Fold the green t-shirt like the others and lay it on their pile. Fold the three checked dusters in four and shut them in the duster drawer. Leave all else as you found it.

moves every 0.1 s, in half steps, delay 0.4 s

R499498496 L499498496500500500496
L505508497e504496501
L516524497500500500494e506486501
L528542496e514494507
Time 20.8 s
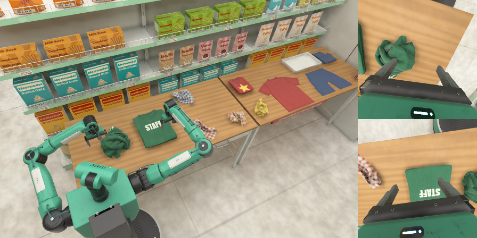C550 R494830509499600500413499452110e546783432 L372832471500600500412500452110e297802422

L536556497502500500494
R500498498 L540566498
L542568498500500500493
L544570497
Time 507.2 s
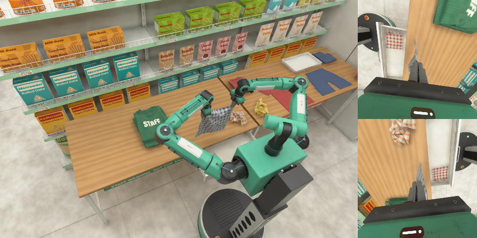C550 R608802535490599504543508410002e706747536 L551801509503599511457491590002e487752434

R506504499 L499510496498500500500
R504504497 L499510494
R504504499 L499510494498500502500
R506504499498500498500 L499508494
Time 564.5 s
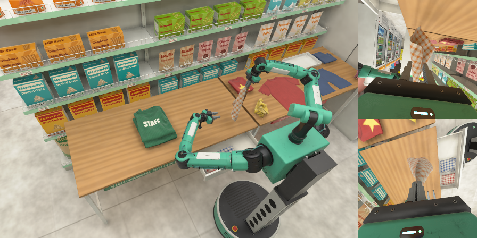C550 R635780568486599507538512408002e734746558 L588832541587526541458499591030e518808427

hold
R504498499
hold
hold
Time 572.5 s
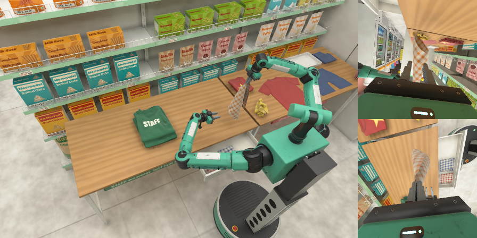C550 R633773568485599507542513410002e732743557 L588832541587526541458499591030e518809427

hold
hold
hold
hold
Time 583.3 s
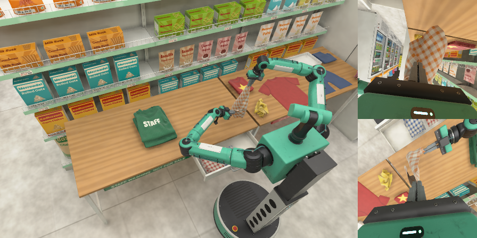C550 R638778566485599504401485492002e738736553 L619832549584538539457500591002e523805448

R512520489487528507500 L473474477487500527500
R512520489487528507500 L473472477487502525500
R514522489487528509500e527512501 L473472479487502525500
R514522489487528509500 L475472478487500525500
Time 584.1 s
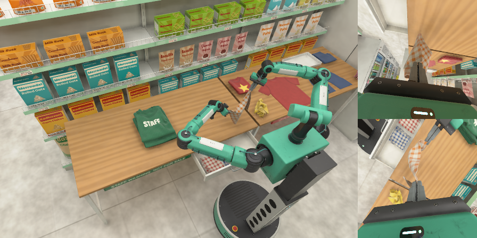C550 R642786563473596496410476536002e749741553 L606823540565570530458500591002e519779446

R512524487485526505500 L478476482487500529500e513448516
R512526487485526505500 L478476482489500529500e513452516
R512526487484526503500 L480476482489500529500
R513528485482526502500 L480476482490500531500
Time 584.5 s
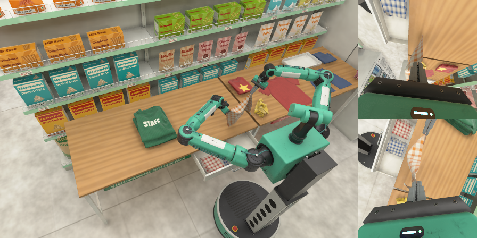C550 R644791561467594494419475553002e756745553 L602818536552582525457500590002e519769446

R512528487482526504500 L480478482490498531500
R512526487484526503500 L484478483489498529500
R510524488486524503500 L487480484489500527500
R507522486486520503500 L491480485490500522500
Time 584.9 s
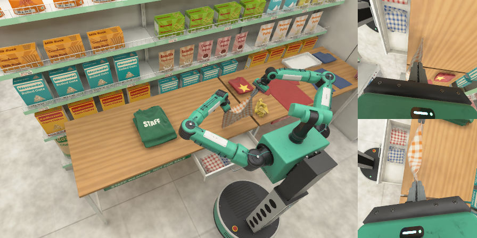C550 R647798559461592490434481573002e760748553 L596812532531594517457498590002e522758449

R506516491490516502500 L492486489493500518500
R503510493494510501500e504500497 L495490493496500513500
R501506494496506501500 L497494495e509488504
hold
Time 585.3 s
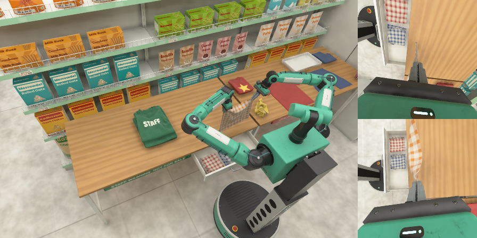C550 R649804556457589486450489586002e765752552 L592808529510599509457496590002e526750453

L499498496
hold
R500498498
hold
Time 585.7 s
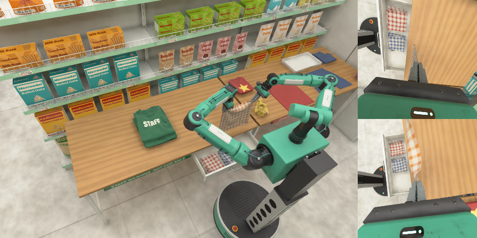C550 R650807555455588485457494590002e767753551 L591806528501600506458495590002e529746455

R499498496
R497498496
hold
hold
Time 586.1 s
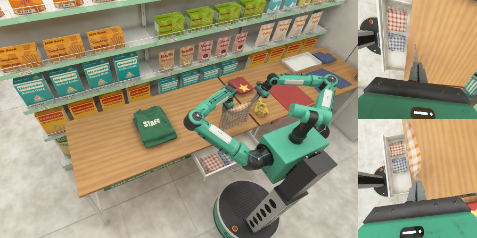C550 R650807555455588485458494590002e767753551 L591806527501600506458495590002e529746454

hold
hold
hold
hold
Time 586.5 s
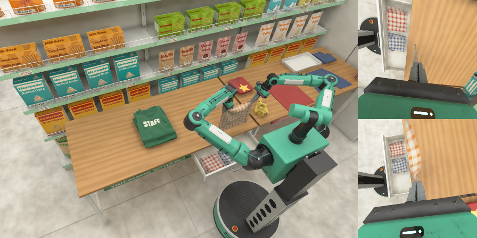C550 R649807555455588485458494590002e767753551 L591806527501600506458495591002e529746454

hold
hold
hold
hold
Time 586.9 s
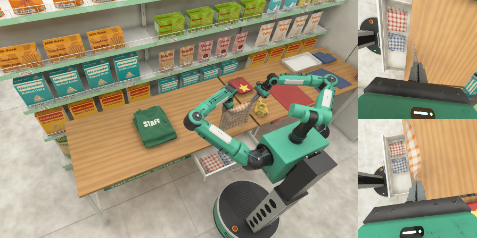C550 R649807555455588485458494590002e767753551 L591806527501600506458495591002e529746454

hold
hold
hold
hold
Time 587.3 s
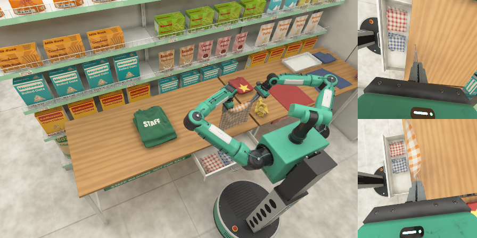C550 R649807555455588485458494590002e767753551 L591806527501600506458495590002e529746454

hold
hold
hold
hold
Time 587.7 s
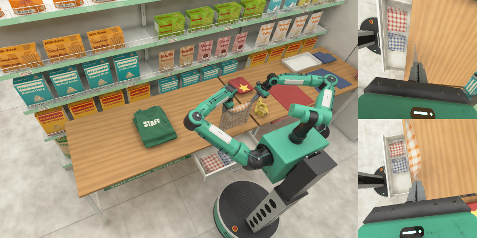C550 R649807555455588485458494590002e767753551 L591806527501600506458495590002e529746454

hold
hold
R506506501495500505500 L497508495496500503500
R511518502490500510500 L495520493495500503500
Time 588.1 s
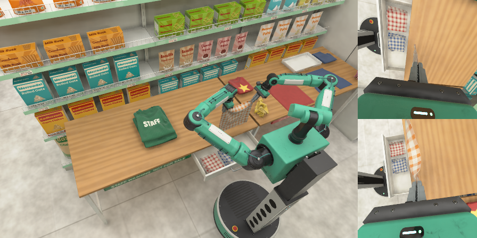C550 R649807555455588485458494590002e767753551 L591806527501600506458495591002e529746454

R508530509488500511500 L492534502492500502500
R498540513491500506500 L490542510494498499500
R489546518495500503500 L485546519496498499500
R485546525496500501500 L482544524496500499500
R484542530496500499500 L484540530e509520527
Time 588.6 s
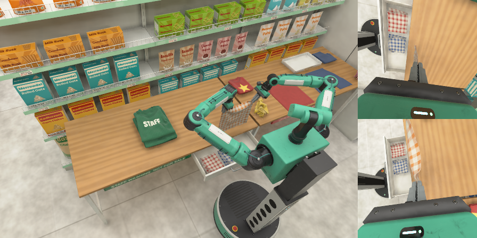C550 R650808555453586483458495590002e769756551 L590807527500600504458496591002e529746455

R482540534495500497500 L484536534498500498500e512518528
R483536536 L483534536498500498500e512520528
R481534538498500498500 L483534536498500498500
R481532538498502498500e460516516 L483534538498500498500
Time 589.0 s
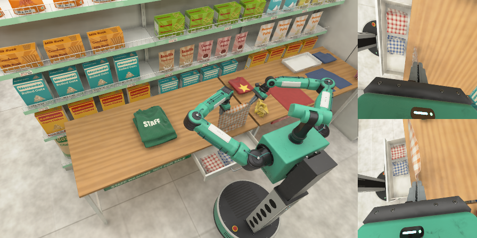C550 R649818560449583477457499590002e768763553 L587818531500600499457501590002e529752459

R481534538498502498500e458516516 L482534540498500498500
R482532540498500498500e460520514 L480534541498500498500
R481534538498500498500e458524515 L479534539498500498500
R481534538498500498500e456526515 L481534536
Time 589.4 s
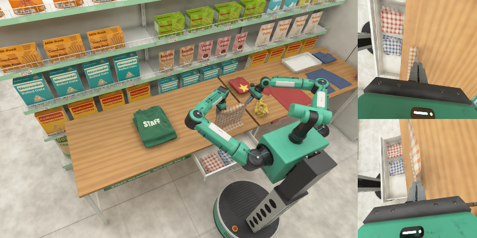C550 R646826567451583474457502590002e761767556 L584825538501600496457504590002e531756465

R483532538 L481532536498500500500
R485536536498502500500 L480538535
R483536536 L481538536
R481534536500500498500 L481536536500500500500
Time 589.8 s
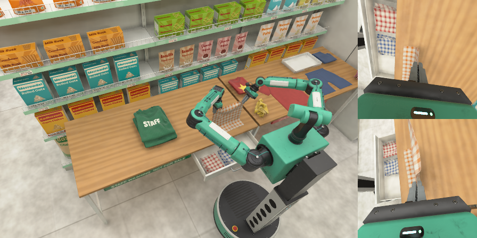C550 R641834576452583472457505590002e753771559 L580833547503600494458507590002e534762471

R481536536500500498500 L481536536
R481536538 L483536536500500498500
R481534538 L485532536
R484530532500500498500 L486528533500500500500
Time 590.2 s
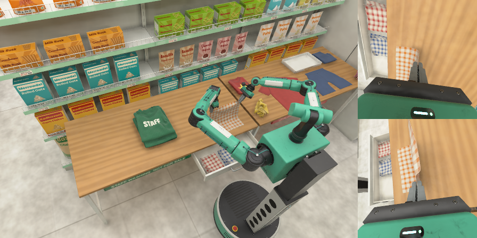C550 R637843586452583471458507590002e746776561 L575842557503600492458509590002e538766477

R485524525 L487526527
R489520518e462516502 L489520518500500500500
R493514514500500500500e469512500 L492514512
Re480508500
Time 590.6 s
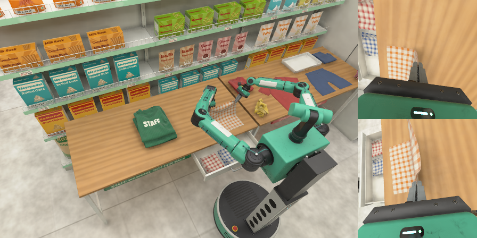C550 R633851595453583470457508590002e736783563 L572850565504599491458510590002e543773483

L500498500
R502498498500502500500
R502498498
hold
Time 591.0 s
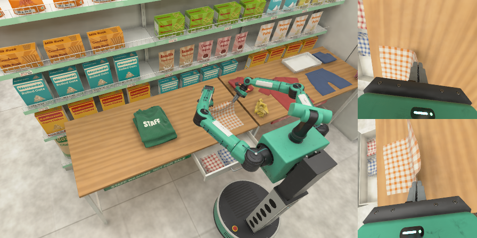C550 R630856600453583469457509590002e729786563 L569855570504599490458510590002e547778486

hold
hold
hold
R506498491504500501500 L505498487502500502500
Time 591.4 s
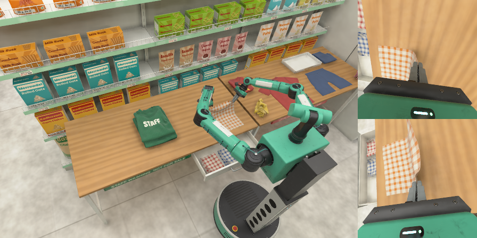C550 R630856600453583469458509590002e729786563 L569855571504599491458510590002e547778486

R513500481511500502500 L510500478507500505500
R516498470515500503500 L516502468514500507500e475482475
R519498464519500504500 L521504461518500507500e472478473
R523500463520500506500e550482494 L522506455518500507500
R522502465518500507500 L524506454516500507500
